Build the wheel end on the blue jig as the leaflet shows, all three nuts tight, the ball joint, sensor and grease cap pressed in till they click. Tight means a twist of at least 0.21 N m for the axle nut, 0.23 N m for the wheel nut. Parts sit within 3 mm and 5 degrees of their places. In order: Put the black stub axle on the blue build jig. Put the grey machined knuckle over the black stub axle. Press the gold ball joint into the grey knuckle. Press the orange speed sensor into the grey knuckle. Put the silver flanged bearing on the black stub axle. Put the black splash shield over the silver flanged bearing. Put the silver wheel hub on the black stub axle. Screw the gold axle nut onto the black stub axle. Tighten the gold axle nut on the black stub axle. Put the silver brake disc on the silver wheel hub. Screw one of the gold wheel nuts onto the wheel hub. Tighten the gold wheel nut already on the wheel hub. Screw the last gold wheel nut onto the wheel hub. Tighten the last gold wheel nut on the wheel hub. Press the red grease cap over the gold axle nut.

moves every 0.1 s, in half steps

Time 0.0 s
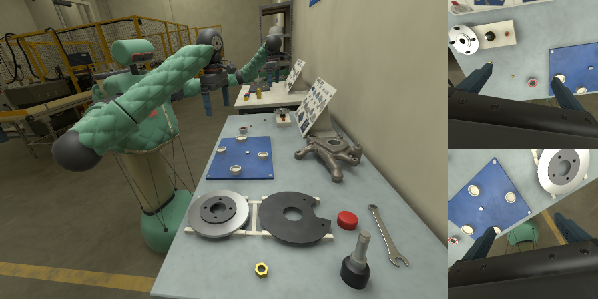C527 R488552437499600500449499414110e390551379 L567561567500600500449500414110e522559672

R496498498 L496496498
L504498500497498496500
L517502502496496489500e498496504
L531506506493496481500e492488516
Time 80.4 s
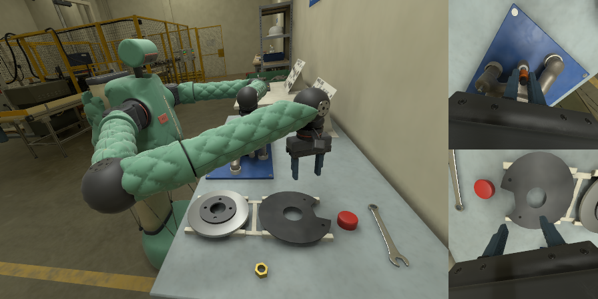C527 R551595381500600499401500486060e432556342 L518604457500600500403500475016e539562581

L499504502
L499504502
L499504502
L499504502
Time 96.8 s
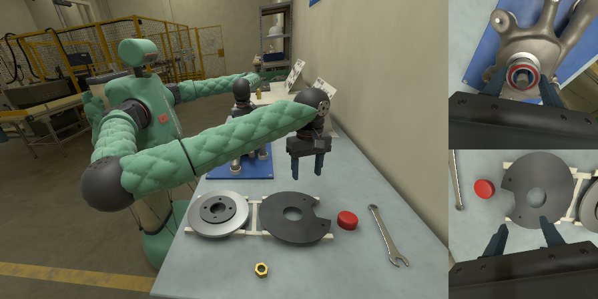C527 R551595381500600499401500486060e431556342 L515600490501600500403501475059e536556613

L497504501
L497504501
L499504502
L499492502
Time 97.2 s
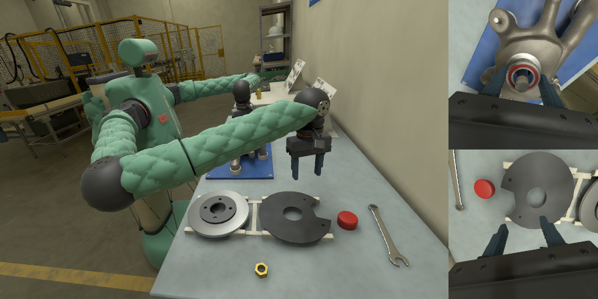C527 R551595381500600499401500486060e431556342 L515602490501600500403501475059e536557613

hold
hold
L496496503
hold
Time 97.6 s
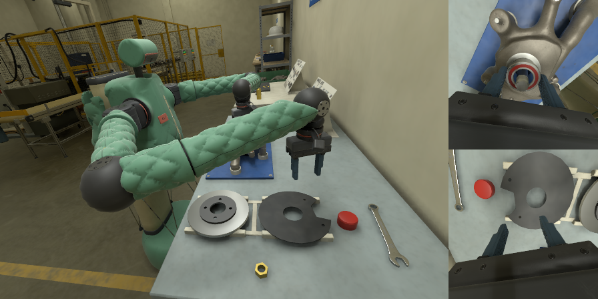C527 R551595381500600499401500486060e431556342 L515601490501600500403501475059e536556613

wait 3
L498496504
L498500504
L498502504
L498502504
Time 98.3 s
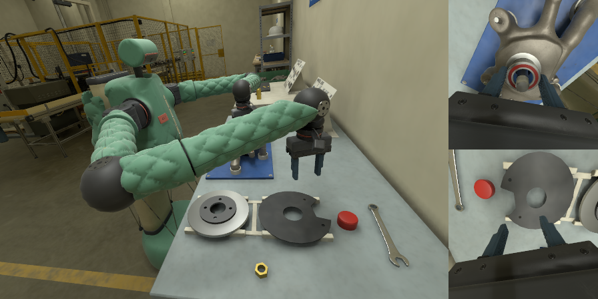C527 R551595381500600499401500486060e431556342 L515601490501600499403501475059e536557614

L498502504
L496502503
L496502503
L498502504
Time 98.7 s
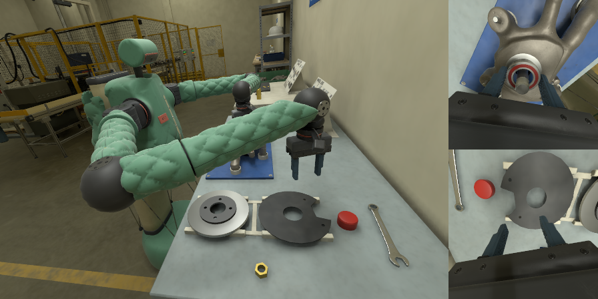C527 R551595381500600499401500486060e431556342 L515603490501600499403501475059e536558614

L498502504
L496502503
L496502503
L498502504
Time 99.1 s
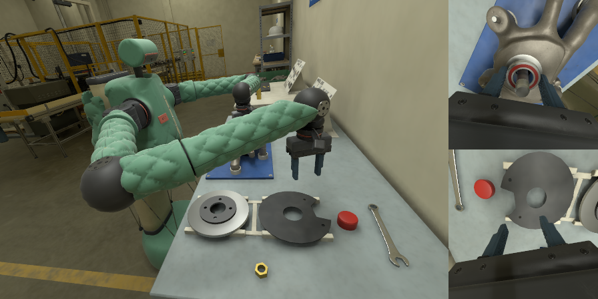C527 R551595381500600499401500486060e431556342 L515604490501600499403501475059e536558614

L496502503
L496504503
L498494504
hold
